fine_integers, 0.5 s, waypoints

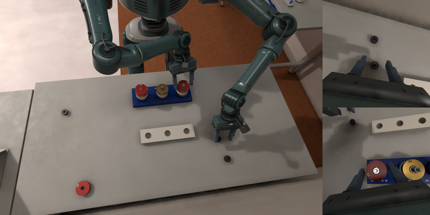R 339 101 105, 49 10 -87, 17 -98 -2, 67. L 601 235 62, 50 -1 -86, 0 -100 1, 56. Base. Camera 729 -79 787, -39 8 -92, 13 99 3
33939,10056,10530,-29686,-2512,-7883,6667,60061,23526,6193,30262,-28,8143,5588,0,0,0

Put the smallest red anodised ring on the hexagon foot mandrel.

35518,8884,13950,-29748,-2128,-8037,7168,60060,23532,6187,30262,-27,8143,5588,-10,-4,0
